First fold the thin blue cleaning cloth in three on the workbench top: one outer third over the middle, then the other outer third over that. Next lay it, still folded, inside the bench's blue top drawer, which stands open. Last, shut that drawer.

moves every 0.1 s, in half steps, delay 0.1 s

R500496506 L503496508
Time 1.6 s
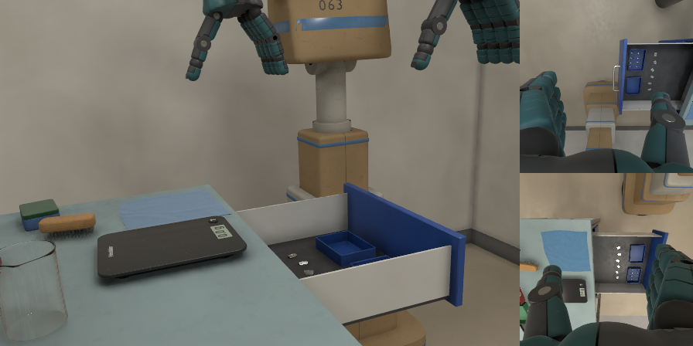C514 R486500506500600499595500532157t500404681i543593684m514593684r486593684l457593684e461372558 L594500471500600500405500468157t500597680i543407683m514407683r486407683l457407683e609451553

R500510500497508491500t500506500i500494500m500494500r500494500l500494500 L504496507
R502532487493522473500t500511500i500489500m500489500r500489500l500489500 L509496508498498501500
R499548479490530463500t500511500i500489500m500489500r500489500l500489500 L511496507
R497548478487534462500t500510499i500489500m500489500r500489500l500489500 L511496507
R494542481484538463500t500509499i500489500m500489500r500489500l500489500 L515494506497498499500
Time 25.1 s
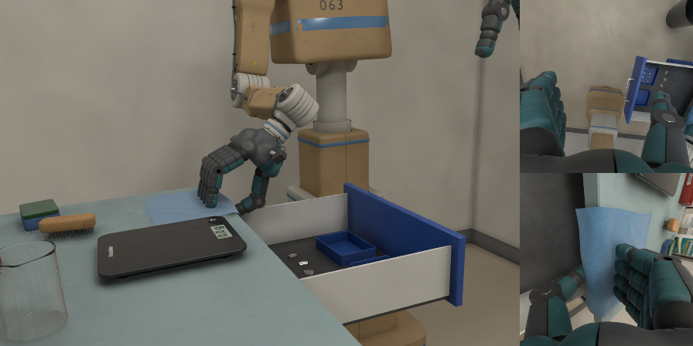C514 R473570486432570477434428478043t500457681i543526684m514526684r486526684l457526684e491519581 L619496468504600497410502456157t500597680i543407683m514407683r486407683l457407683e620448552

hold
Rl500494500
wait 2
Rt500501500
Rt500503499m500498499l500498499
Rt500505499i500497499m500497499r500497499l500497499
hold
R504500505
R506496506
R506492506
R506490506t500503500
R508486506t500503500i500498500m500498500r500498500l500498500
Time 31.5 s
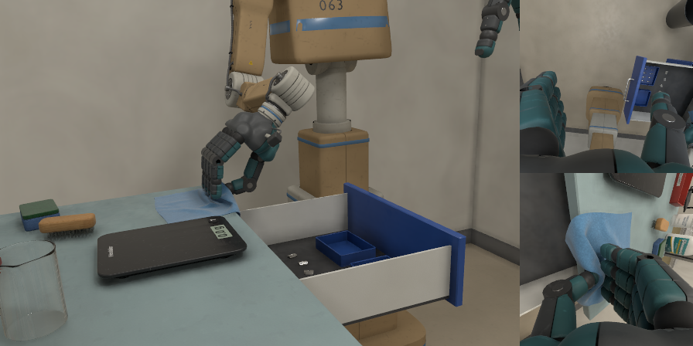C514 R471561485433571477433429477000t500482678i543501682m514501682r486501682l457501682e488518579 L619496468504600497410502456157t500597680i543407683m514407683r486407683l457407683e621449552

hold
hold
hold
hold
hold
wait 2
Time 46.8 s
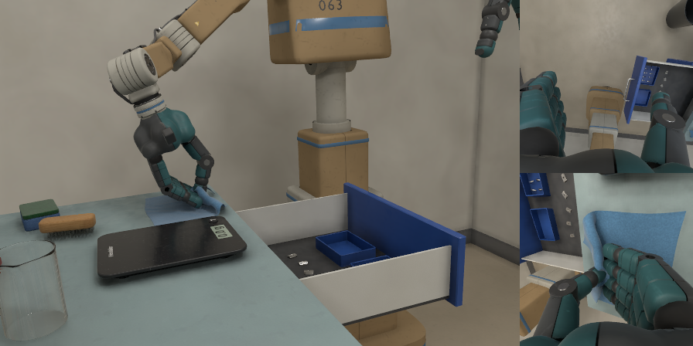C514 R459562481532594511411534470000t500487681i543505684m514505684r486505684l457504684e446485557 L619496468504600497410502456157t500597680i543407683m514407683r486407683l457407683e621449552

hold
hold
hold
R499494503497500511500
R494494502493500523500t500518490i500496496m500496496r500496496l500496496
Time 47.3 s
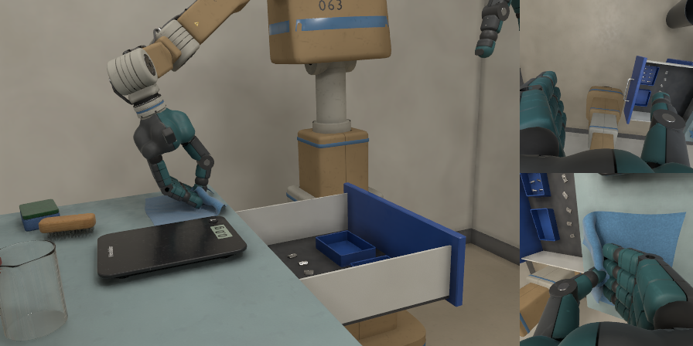C514 R459562481530595510410531470000t500487681i543505684m514505684r486505684l457504684e446485557 L619496468504600497410502456157t500597680i543407683m514407683r486407683l457407683e621450552

R492494501490500527500t500497497i500511499m500511500r500511500l500511499
R490494501490500527500t500485499i500528500m500525500r500525500l500528500
R489492499490500527500t500475500i500524500m500522500r500522500l500524500
R491492499492500526500t500476501i500518499l500518499
R494490500492500526500t500484500i500510499m500510499r500510499l500510499
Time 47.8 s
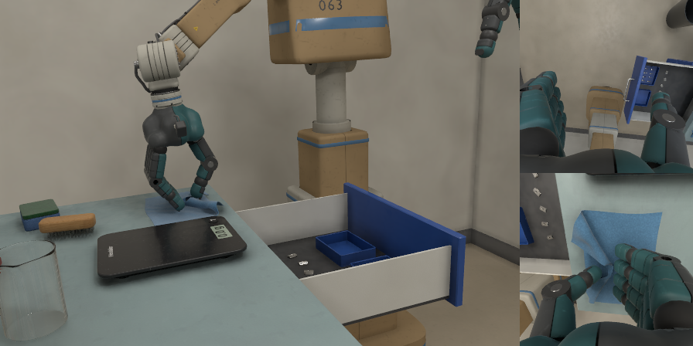C514 R456561480505600502405505468032t500471680i543528684m514528684r486528684l457528684e445488562 L619496468504600497410502456157t500597680i543407683m514407683r486407683l457407683e621449552

R494490500490500527500t500492500i500506500m500506500r500506500l500506500
R494488500490500527500
R496488501491500524500
R499490503494500515500
hold
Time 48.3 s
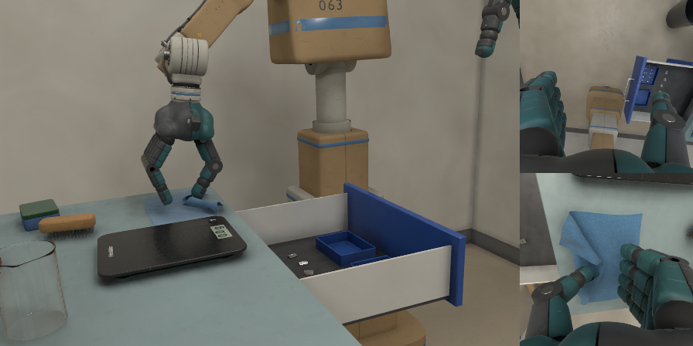C514 R454559479484598494407483468045t500463680i543534684m514534684r486534684l457534684e447493565 L619496468504600497410502456157t500597680i543407683m514407683r486407683l457407683e621449552

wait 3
R501496504
hold
R502496506
hold
hold
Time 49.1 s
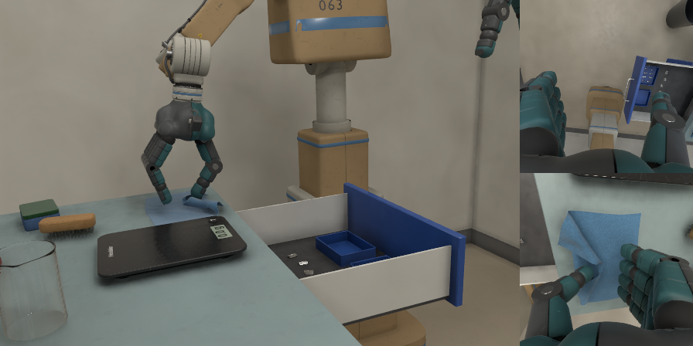C514 R454559479484598494407483468045t500463680i543534684m514534684r486534684l457534684e447493565 L619496468504600497410502456157t500597680i543407683m514407683r486407683l457407683e621449552

hold
R516496492494500515500
R529496480492500526500
R534496470492500521500
R529496465
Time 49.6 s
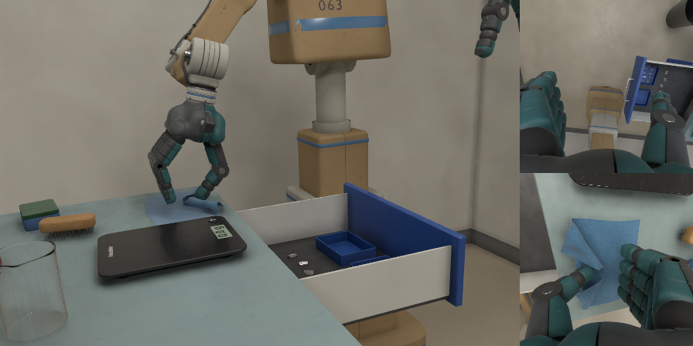C514 R458559475472595490410470469045t500463680i543534684m514534684r486534684l457534684e456499563 L619496468504600497410502456157t500597680i543407683m514407683r486407683l457407683e621449552

R520496464
R513496462
R504494461
R496490461
R485488467
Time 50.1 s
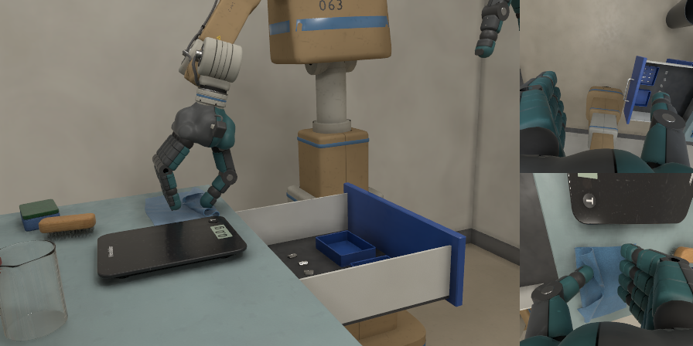C514 R461559465471595490410470469045t500463680i543534684m514534684r486534684l457534684e463498555 L619496468504600497410502456157t500597680i543407683m514407683r486407683l457407683e621450552

R476486472
R467486477
R465486484
R479490492
hold
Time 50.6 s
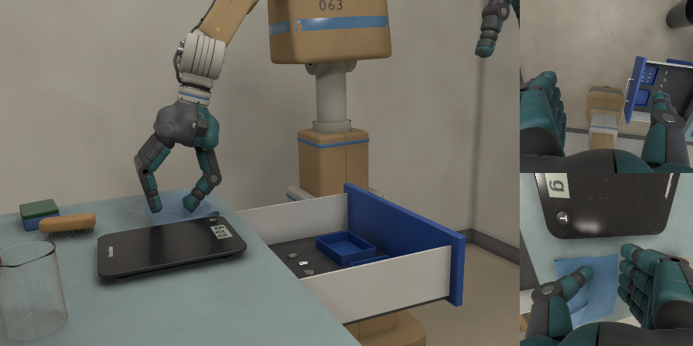C514 R453557458471595490410470469045t500463680i543534684m514534684r486534684l457534684e463492548 L619496468504600497410502456157t500597680i543407683m514407683r486407683l457407683e621450552

hold
hold
R506494536
R507492567
R507494580
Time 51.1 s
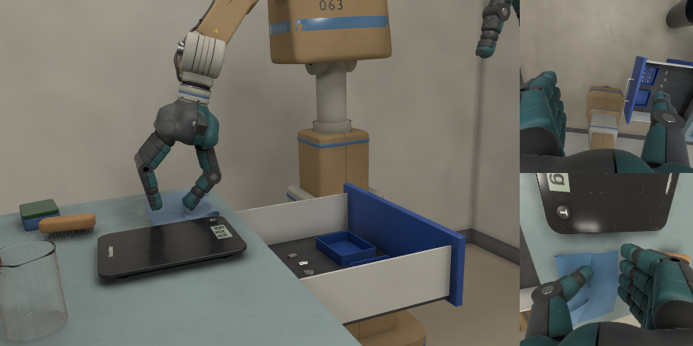C514 R454557464471595490410469469045t500463680i543534684m514534684r486534684l457534684e459494555 L619496468504600497410502456157t500597680i543407683m514407683r486407683l457407683e621450552

R509496577
R507502573
R504504568
R501508561
R497508554
